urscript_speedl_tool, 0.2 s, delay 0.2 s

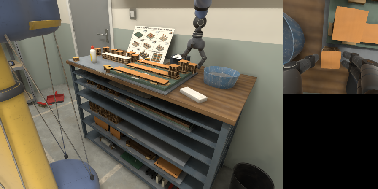R 347 318 1057, -1 100 0, -80 -1 60, 70, tips 0 -47 176, 15 45 178, -15 45 178. Base. Camera 1267, 0 46 89, 100 -1 0

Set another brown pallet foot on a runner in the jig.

speedl(in_tool([-0.001, 0.000, 0.004, 0.00, 0.00, 0.00]), a=5)
rq_move(163)
set_thumb([0.000, -0.004, 0.000])
set_index([0.000, 0.008, 0.000])
set_middle([0.000, 0.008, 0.000])
set_base([0.000, 0.000, 0.00])
